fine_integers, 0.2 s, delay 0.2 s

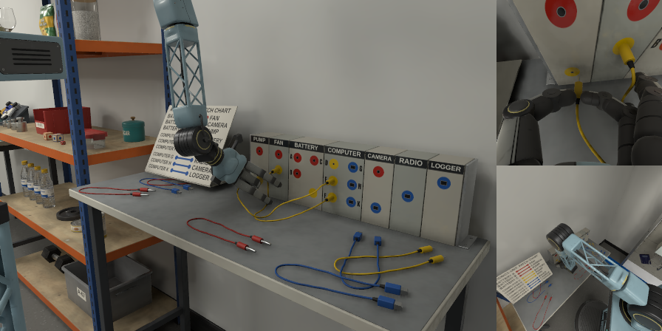R 691 -334 54, 71 -38 -60, -52 -85 -8, 5, tips 0 -17 159, 30 94 177, 0 12 161, -30 95 177. Base. Camera -469 -713 412, 92 31 -24, 32 -95 -1
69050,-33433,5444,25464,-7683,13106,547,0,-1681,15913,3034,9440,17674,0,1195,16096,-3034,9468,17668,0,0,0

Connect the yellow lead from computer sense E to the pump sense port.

70404,-32862,5150,25523,-7585,13138,0,0,519,14414,3034,9439,17676,0,-2005,13696,-3034,9372,17666,29,0,2
